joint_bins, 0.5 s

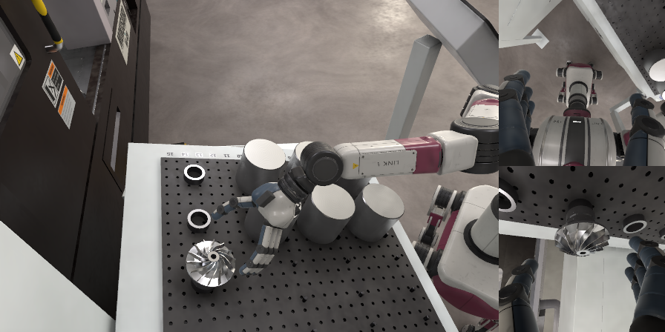R joints 123 -4 -75 58 -87 40 46, 797 -568 1195, 74 -41 -53, 41 90 -12, 120, tips 0 -70 145, 23 68 146, 0 68 146, -23 68 146. L joints 170 -6 40 59 -7 -102 128, 460 -1 1339, 0 0 -100, 0 -100 0, 126, tips 0 76 145, 23 -74 147, 0 -74 147, -23 -74 147. Torso joints 180. Camera 1043 -298 1836, -50 -42 -76, -57 82 -8

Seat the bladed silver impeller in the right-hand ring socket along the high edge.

97 169 114 44 108 124 187 244 128 128 128 128 128 128 128 128 128 128 128 128 128 128 128 128 128 128 128 255 128 128 128 128 128 128 128 128 128 128 128 128 128
